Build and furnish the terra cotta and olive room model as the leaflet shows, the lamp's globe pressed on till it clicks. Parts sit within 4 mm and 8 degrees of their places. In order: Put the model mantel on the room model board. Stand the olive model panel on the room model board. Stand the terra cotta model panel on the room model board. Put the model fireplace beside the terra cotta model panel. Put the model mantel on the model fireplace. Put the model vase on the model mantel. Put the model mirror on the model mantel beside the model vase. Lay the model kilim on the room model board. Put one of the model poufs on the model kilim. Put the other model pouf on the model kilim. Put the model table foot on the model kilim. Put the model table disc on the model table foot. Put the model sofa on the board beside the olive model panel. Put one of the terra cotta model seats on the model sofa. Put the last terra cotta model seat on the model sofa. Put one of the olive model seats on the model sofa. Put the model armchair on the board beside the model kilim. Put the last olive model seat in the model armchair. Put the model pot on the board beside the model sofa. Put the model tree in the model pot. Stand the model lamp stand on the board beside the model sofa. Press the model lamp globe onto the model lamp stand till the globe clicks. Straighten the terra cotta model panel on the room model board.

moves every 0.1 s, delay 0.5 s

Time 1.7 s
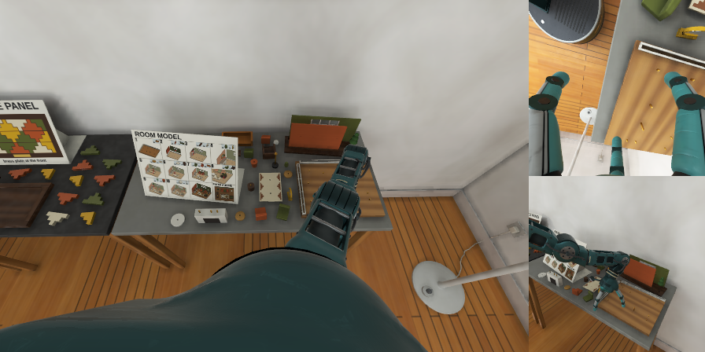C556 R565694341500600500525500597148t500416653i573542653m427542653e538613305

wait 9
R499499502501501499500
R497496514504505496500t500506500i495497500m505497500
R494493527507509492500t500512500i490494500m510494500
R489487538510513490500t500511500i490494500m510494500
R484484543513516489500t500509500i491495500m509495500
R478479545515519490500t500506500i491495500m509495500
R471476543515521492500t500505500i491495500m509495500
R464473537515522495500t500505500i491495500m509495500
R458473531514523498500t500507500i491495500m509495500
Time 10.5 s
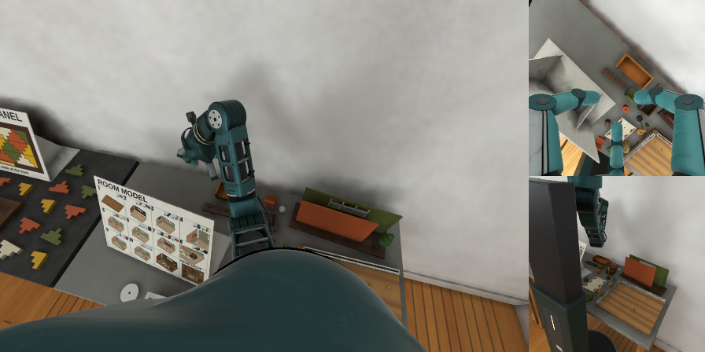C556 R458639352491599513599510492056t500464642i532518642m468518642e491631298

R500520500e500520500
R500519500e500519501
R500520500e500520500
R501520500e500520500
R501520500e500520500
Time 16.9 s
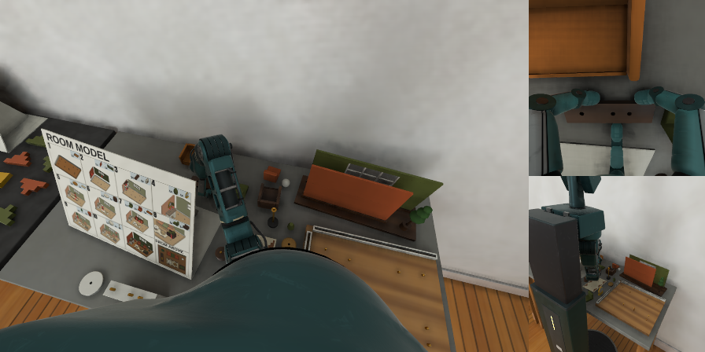C556 R457663351500600500571501430053t500465640i530517640m470517640e489638285

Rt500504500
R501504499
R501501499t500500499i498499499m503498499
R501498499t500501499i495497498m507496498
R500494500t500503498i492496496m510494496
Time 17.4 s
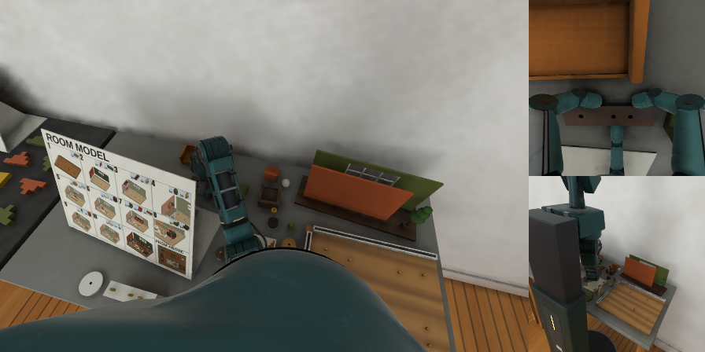C556 R457664351500600500571500430048t500468637i528516637m471517637e489638285

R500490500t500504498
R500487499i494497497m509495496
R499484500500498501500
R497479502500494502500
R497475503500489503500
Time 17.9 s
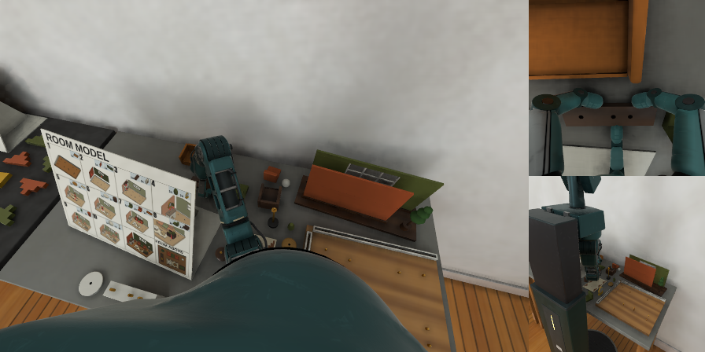C556 R458663351500600499571500430047t500469637i527515637m471517637e489638285

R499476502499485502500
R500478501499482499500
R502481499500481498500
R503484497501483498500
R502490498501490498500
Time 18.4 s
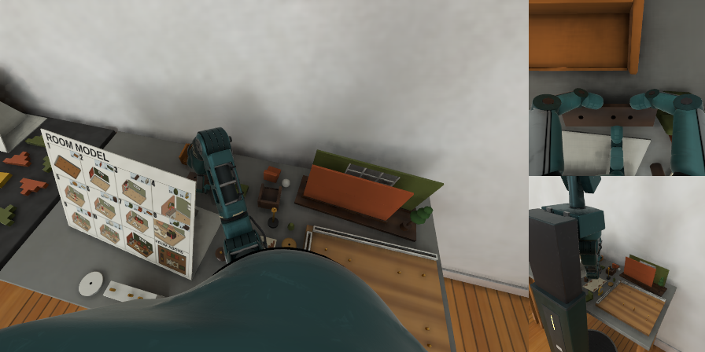C556 R457654351498600500576501435045t500470636i525515636m471517637e488635290

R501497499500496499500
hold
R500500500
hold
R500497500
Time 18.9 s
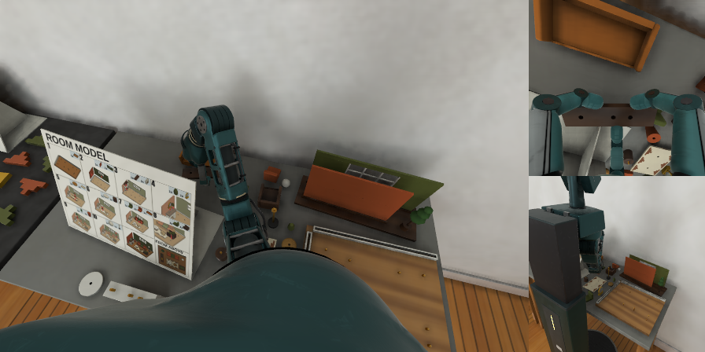C556 R457644351500600500592500461045t500470636i525515636m471517637e487630297

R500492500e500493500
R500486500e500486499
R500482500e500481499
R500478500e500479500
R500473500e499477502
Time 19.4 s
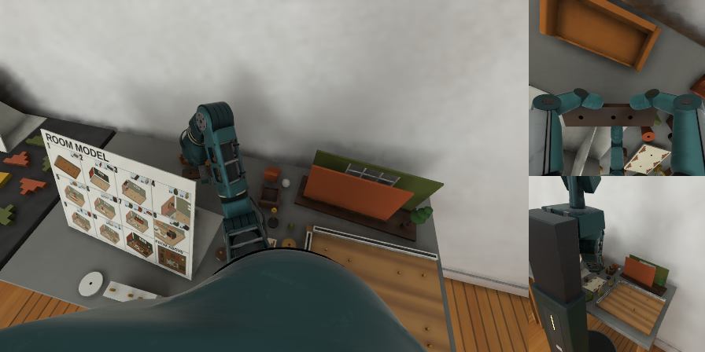C556 R457643351500600500593499463045t500470636i525515636m471517637e487630297

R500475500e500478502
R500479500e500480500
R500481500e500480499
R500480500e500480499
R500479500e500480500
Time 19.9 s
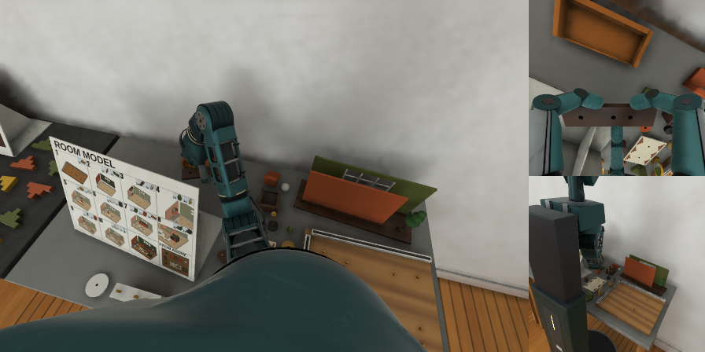C556 R457642351500600500593500463045t500470636i525515636m471517637e487628298

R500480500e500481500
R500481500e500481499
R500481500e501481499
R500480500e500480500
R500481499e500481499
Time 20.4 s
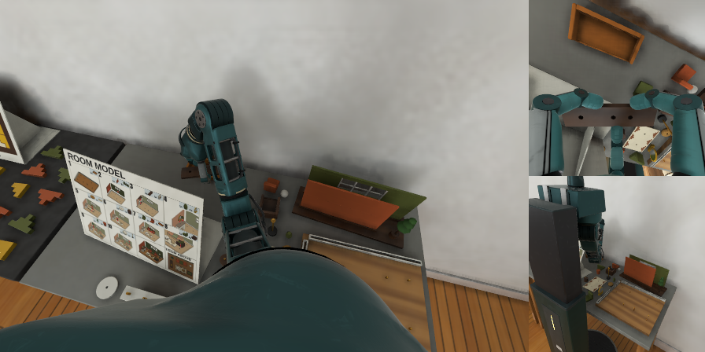C556 R457642351500600500593500463045t500470636i525515636m471517637e487628298

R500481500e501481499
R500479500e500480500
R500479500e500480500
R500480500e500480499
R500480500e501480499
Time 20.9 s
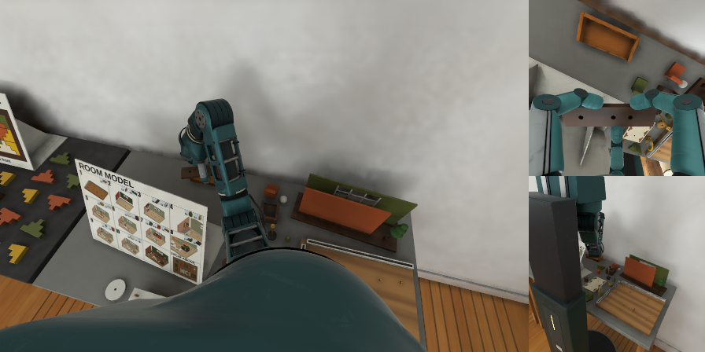C556 R457642351500600500593500463045t500470636i525515636m471517637e487628298

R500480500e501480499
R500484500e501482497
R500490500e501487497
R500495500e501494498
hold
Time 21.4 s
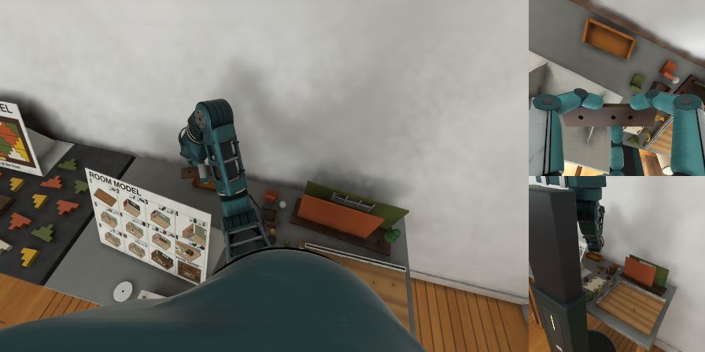C556 R457642351500600500593500463045t500470636i525515636m471517637e487628298

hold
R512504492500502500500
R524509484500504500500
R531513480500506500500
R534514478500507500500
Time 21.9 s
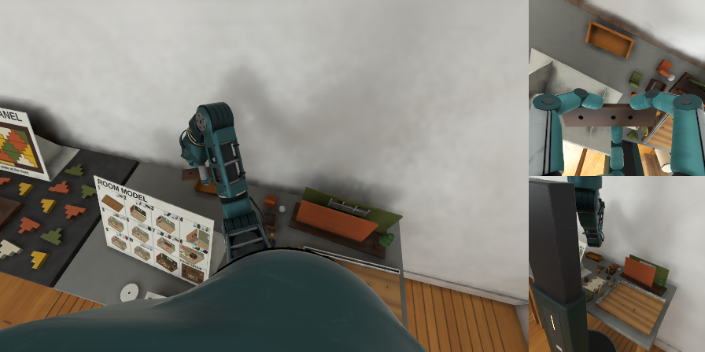C556 R457644351500600500593500463045t500470636i525515636m471517637e487630297

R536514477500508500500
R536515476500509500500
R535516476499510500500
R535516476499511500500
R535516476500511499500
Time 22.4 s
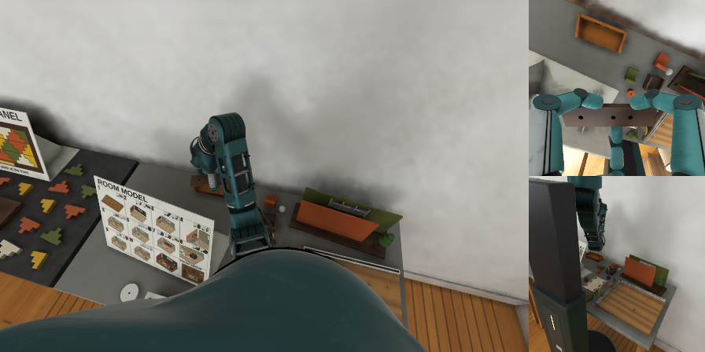C556 R468648344500600500590500456045t500470636i525515636m471517637e494637288

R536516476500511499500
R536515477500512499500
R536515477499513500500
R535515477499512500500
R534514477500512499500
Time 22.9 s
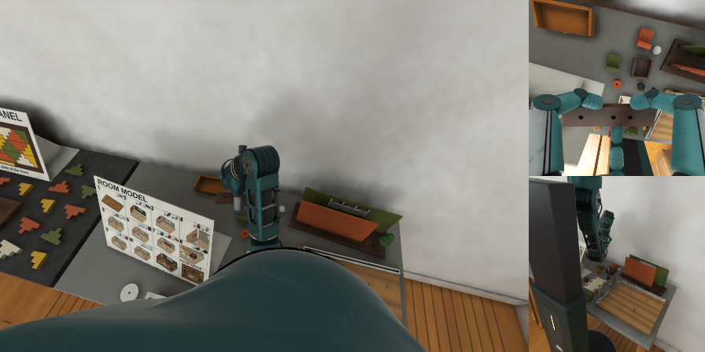C556 R487657331499600500580501441045t500470636i525515636m471517637e503645270

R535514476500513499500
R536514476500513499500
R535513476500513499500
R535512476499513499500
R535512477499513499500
